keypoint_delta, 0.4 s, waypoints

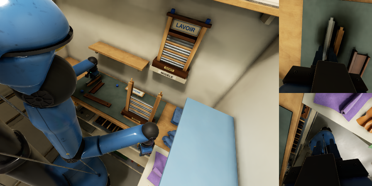R 121 714 272, 0 100 0, 21 0 -98, 26. L -314 800 939, -15 95 26, 87 26 -43, 19. Base. Camera 1696, 11 70 70, 99 -15 0

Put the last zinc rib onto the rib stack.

R500500500 L498507502501499501501500500 B500500500
